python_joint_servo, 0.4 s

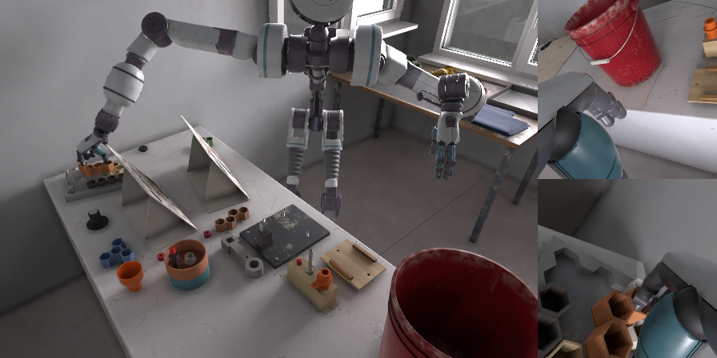R joints 45 104 -69 83 57 -37 89, 339 -986 89, -16 -5 -99, 28 -96 1, 47, tips 22 11 153, 21 103 154, 9 55 79. L joints 9 61 36 139 62 -88 28, 490 437 317, 0 0 -100, -100 0 0, 119, tips 21 14 152, 30 -130 154, 6 -130 154. Torso joints 435. Base. Camera 1628 53 1028, -80 -14 -59, -16 99 -2
right.servo_j([0.788, 1.811, -1.202, 1.444, 1.001, -0.643, 1.550])
right.gripper.move(0.047)
right.move_thumb(0.022, 0.011, 0.153)
right.move_index(0.021, 0.103, 0.154)
right.move_middle(0.009, 0.055, 0.079)
left.servo_j([0.157, 1.063, 0.627, 2.430, 1.087, -1.533, 0.496])
left.gripper.move(0.119)
left.move_thumb(0.021, 0.014, 0.152)
left.move_index(0.030, -0.130, 0.154)
left.move_middle(0.006, -0.130, 0.154)
torso.move(0.435)
base.move(0.000, 0.000, 0.000)

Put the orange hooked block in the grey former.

right.servo_j([0.784, 1.790, -1.207, 1.431, 0.980, -0.638, 1.569])
right.gripper.move(0.032)
right.move_thumb(0.023, 0.042, 0.149)
right.move_index(0.025, 0.073, 0.150)
right.move_middle(0.009, 0.056, 0.079)
